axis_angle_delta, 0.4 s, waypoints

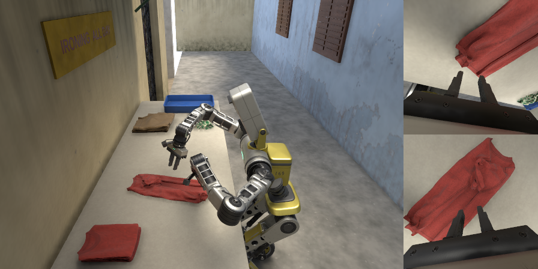R 479 4 116, 28 9 -96, 71 -69 14, 30. L 317 130 90, -8 -41 -91, 52 -79 32, 36. Base. Camera 286 1227 923, 3 -89 -45, -100 -3 -1

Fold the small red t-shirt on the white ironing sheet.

right position: -1.7 -0.1 -0.1; rotation: 0.00 0.01 1.00 2.3
left position: 0.0 0.2 0.0; rotation: 0.23 0.03 0.97 3.4
base: -0.1 0.0 0.0
